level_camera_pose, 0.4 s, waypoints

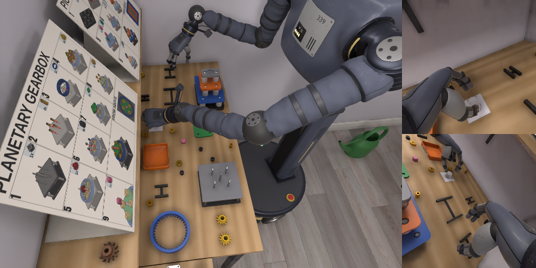R -72 787 930, 0 100 0, -78 0 -62, 60, tips 15 9 124, 24 84 125, 6 84 126, -10 40 66, -21 39 59. L -176 856 656, -18 90 39, 98 17 6, 40, tips 15 -19 124, 23 -74 125, 7 -74 125, -10 -40 66, -21 -39 60. Base. Camera 1710, 2 83 56, 100 -3 0
R482697482500600500422500438060t500500500i500500500m500500500r500500500l500500500 L456714414482590539598517506040t500500500i500500500m500500500r500500500l500500500 B500500500

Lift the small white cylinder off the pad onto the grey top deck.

R482697482500600500421500438060t500499500l499500500 L456716414482590539598517506035t500496500i500504500m500504500l499500499
